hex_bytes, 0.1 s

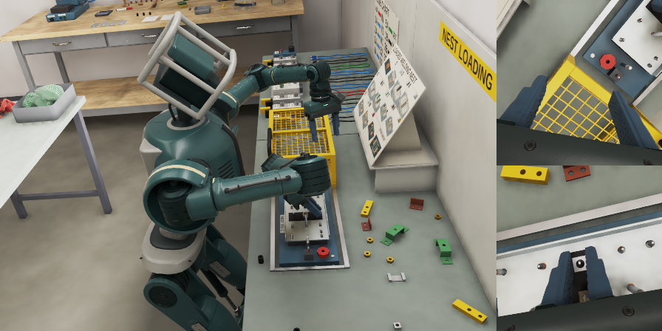R 116 926 1198, 57 82 -3, -5 0 -100, 15. L 173 773 1399, 7 98 -16, -92 0 -39, 70. Base. Camera 986, -6 52 85, 99 11 0

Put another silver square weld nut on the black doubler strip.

7FE800804800800800FFD8008008008008008005DE800800800
